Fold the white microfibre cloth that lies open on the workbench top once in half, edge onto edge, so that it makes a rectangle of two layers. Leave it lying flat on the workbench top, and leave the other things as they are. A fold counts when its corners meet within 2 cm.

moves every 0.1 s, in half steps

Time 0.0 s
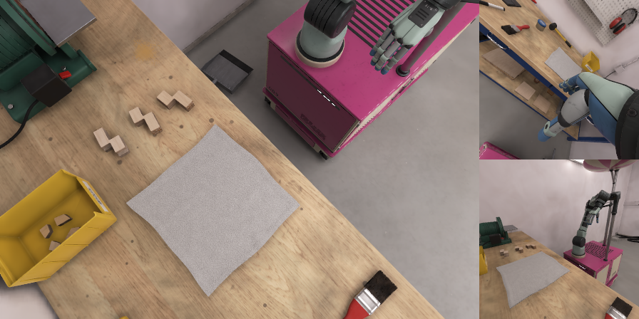C574 R577649348500600500426500433080t513490603i518589604m503590605r489590602l476588586e599619472

R501498502
Rm500499500
Ri498500500m500484499r500491501l500498501
Ri496500500m500463488r500464495l502480506
Ri496500500m501453468r502447473l505455497
Ri497500500m502465463r502458456l506449473
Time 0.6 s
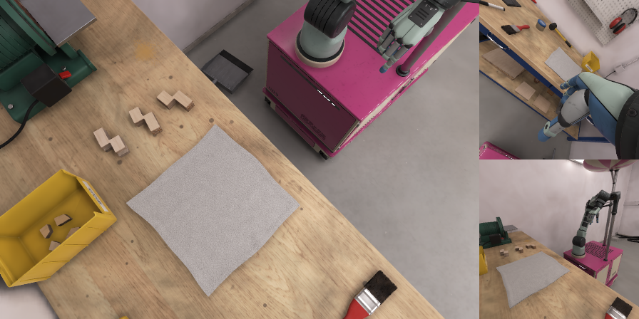C574 R577649348500600500426500433064t513490603i514589604m504544584r490542586l479553589e599619472

Rm501485474l503469461
Rl502491469
Rm500499495l500500489
Rt500501500m500500496r500500496l501500496
R494500490500502500500t500509501i500492501
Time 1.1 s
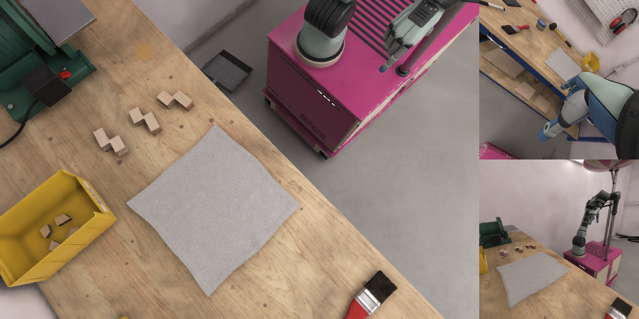C574 R577649348500600500426500433060t513490603i513589604m505536564r491533558l482532552e599619472

R482500477500504500500t500514501i500489501
R470502462500508500500t500515501i500486501l500500499
R461502451500510500500t500512500i500488500
R452506439500512500500t500509500i500490500m500500499r500500499l500500499
R444512430500514500500t500504500i500497500m501500500
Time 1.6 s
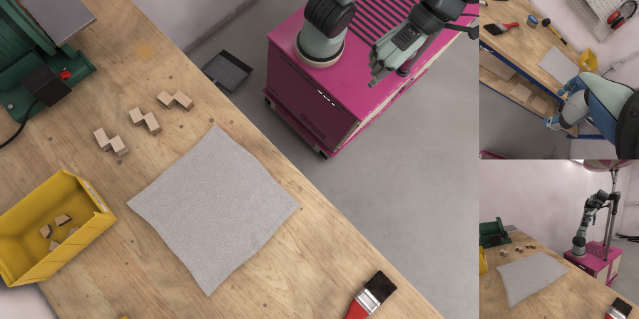C574 R568650337501600500421500439032t513509605i513570605m505537562r491533556l482533550e593614459

R439516423501514502500t500507500i500494500
R438520421499516503500t499500500i499500500
R439524423498516501500t500499500
R440528425500516500500i500502500l500500501
R442530424500516500500
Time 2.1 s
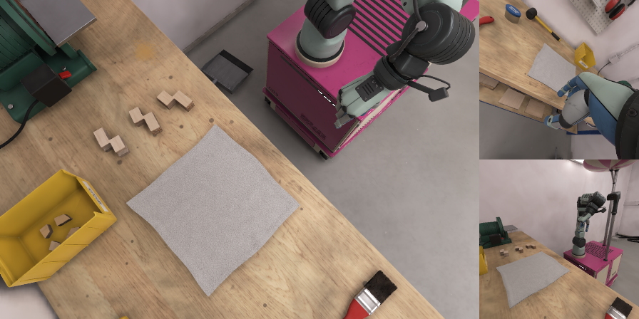C574 R549657313500600500412501453029t513511605i512568605m506537562r491533555l482533550e567610435

R442532424498516501500
R442536426498516501500
R445540427501516502500
R446542429501518502500
R447544431498520501500
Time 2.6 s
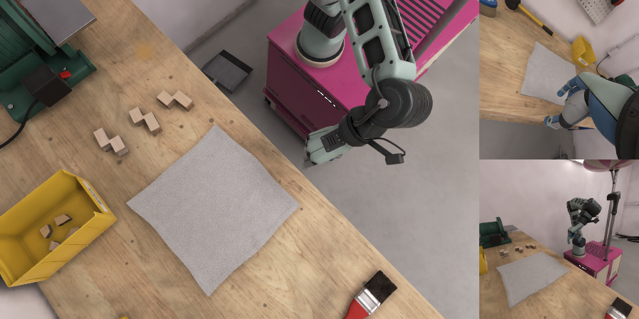C574 R535667294500600500406500466029t513510605i513568605m506537562r491533555l482533550e539618409

R447546433498520501500
R449546437500520500500
R455546442500522500500
R464544452499522503500
R473538464499520503500
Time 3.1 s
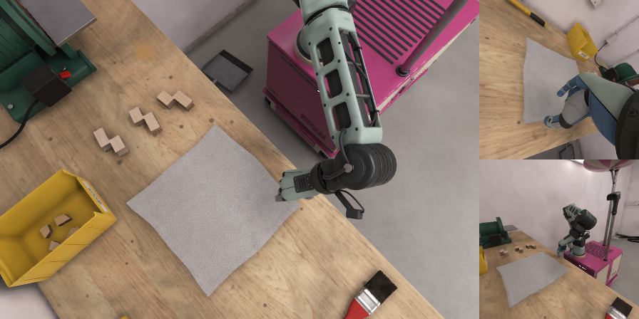C574 R521680277500600500401500486029t513510605i513568605m506537562r491533555l482533550e531630387

R480528476498518501500
R488522486500516500500
R495514493500514500500
R497506499500510500500
R501500502e494506496
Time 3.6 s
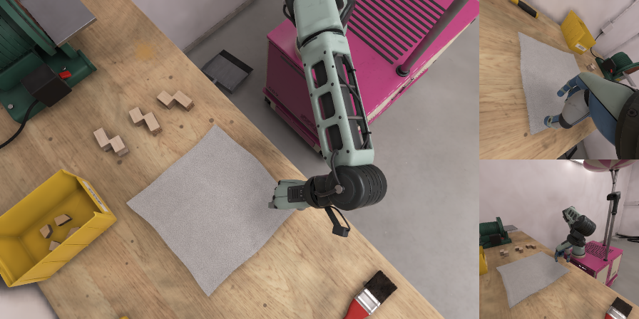C574 R518686273500600500400500501029t513510605i513568605m506537562r491533555l482533550e530635379

hold
hold
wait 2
R501496502
R501494504
hold
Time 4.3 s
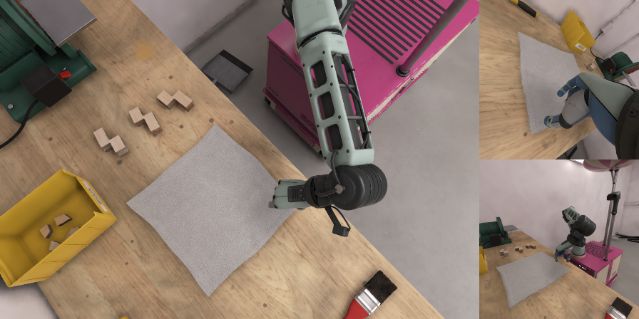C574 R518686273500600500400500501029t513510605i513568605m506537562r491533555l482533550e530635379

hold
hold
R501506504
R504520509
R504534511
R505542513
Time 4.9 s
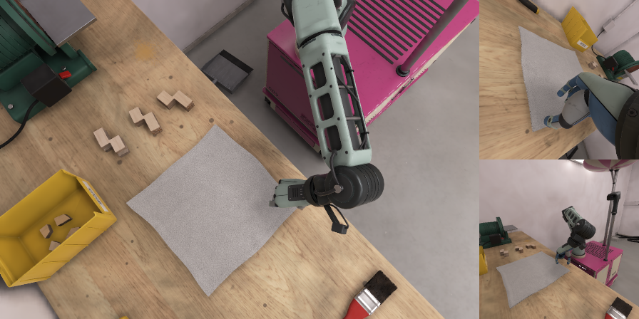C574 R519692275500600500400500501029t513510605i513568605m506537562r491533555l482533550e529635380

R503542512500502500500
R501540508
R502532506
R501526504
R501518502
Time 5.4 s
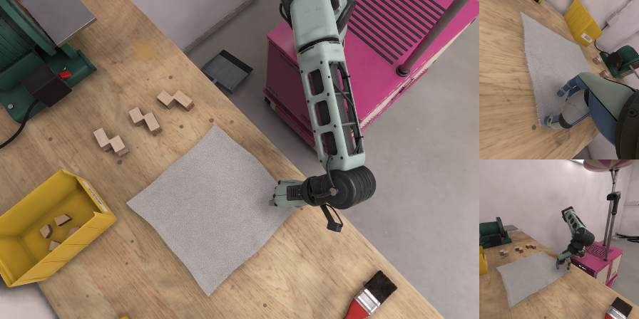C574 R519701276500600500400500502029t513510605i513568605m506537562r491533555l482533550e528635380

R501514502
R501510502
R501510502
R501510502t500499500
hold
R501508502
hold
R501506502
R501504502t500500501i500499500
R499502503t500502500i500498500
R496502501t500507500i500493500m500500498r500501499l500500498
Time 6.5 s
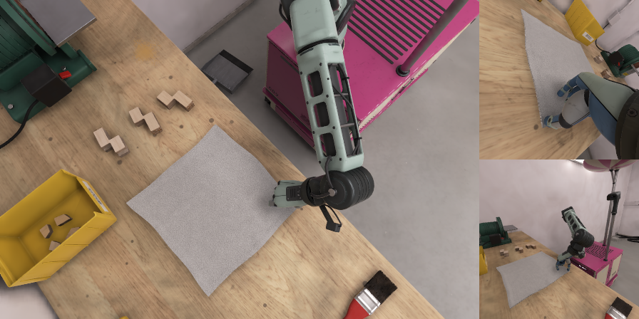C574 R519703276501600500400501502029t513510605i513568605m506537562r491533555l482533550e528635380

R494502502t501510499i501491499m500500497r500500497l501500498
R493502503t501511499i501491499
R493502503t501510499i501492499m500500497r500500498l501501498
R492500501t500508499i500493499r500500498
R492500501t500507499i500494499m500500497r500500498l500500498
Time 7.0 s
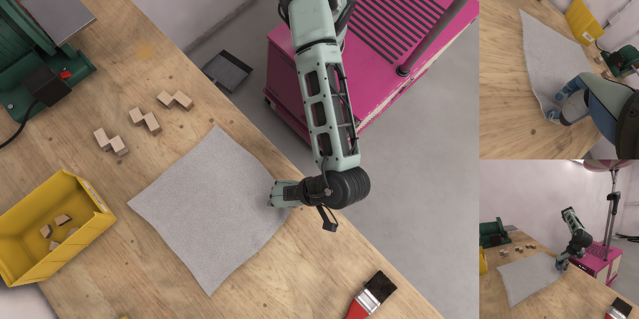C574 R517703276500600500400500502012t513522604i513557604m506537558r492534552l482533547e528636380

R494502502t500506499i500495499r500500498l500500498
R494500502t500505499i500495499m500500497r500500498
R494500502r500500498l500501498
R493502503t500503500m500500498r500501498
R493500503t500503500i500497500m500501498l500501498
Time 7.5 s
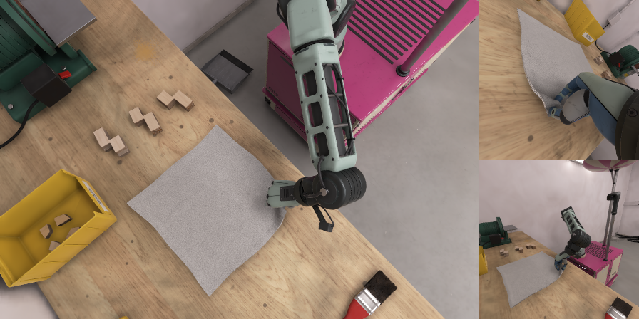C574 R515703276500600500400500502003t513528603i513551603m506537554r492534549l482534544e527636380

Rr500501499
Rt500503499i500498500r500501499
R500502500t500503500i500498500
Rt500503500r500501499
R501500502i500498500
Rt501504499i501497499
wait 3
R501494502
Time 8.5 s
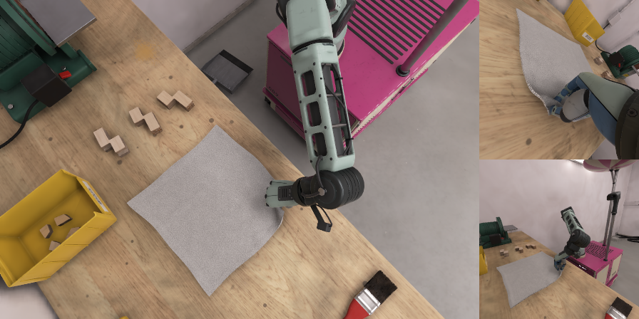C574 R514703276500600500400500502000t513531603i514548603m506538553r492536547l482535543e527636380

R500480504
R497466508498500501500
R489450515494500496500
R480440525489500489500
R469436540483500485500
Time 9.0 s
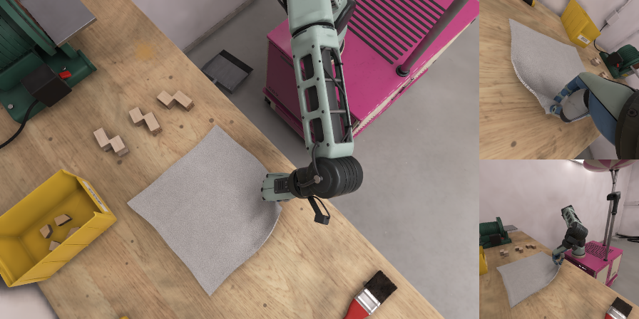C574 R512695278503600497400503502000t513531603i514548603m506538553r492536547l482535543e527631387

R461438552480500482500e487460585
R455448559481500480500i500497500
R450460563481500480500
R447470566482500481500
R446480569483500483500t500504499i500496499
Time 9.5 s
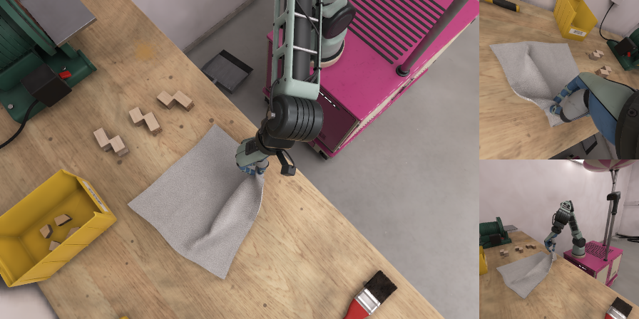C574 R499681294522595478402522499000t513531603i514548604m506538553r492536547l482535543e526621411

R445492572482500481500t500505499e509476581
R445504572480500482500e507482577
R445518567479500480500i501496499
R454528562481500480500
R461538552483500483500t501506499i501495499
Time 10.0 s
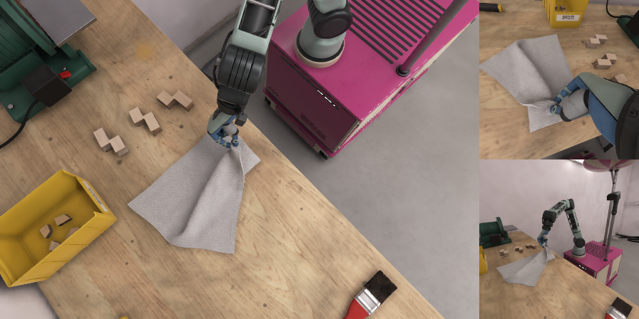C574 R484684312538584461408538494000t513531603i514547604m506538553r492536547l482535543e528616430

R469544540486500486500
R481544527493500492500
R488540518t501507498i501494498
R496534510
R500526504e484506502
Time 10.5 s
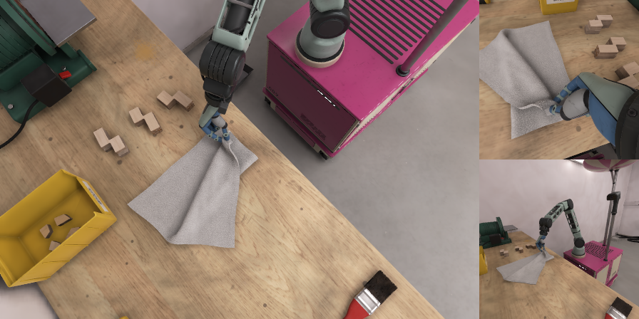C574 R479695319543579456411544491000t513531604i514547604m506538553r492536547l482535543e525617435

R501512502e488504503
hold
hold
hold
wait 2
R504498499
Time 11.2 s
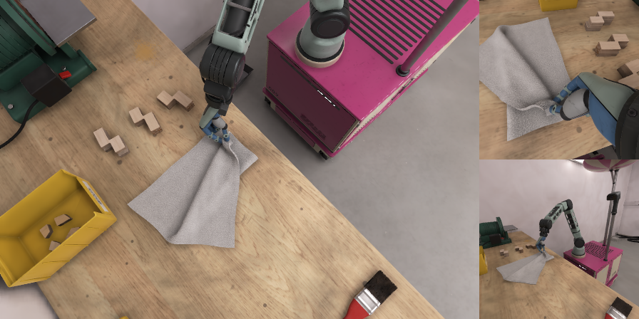C574 R478697319543579456410544491000t513531604i514547604m506538553r492536547l482535543e523617435

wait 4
Rt500506498i500496498
Rt500498500i499503500m500499503r500499502l501499503
Rt500490500i499511501m499499506r500498506l501498506
Rt500487501i499513501r500498507
hold
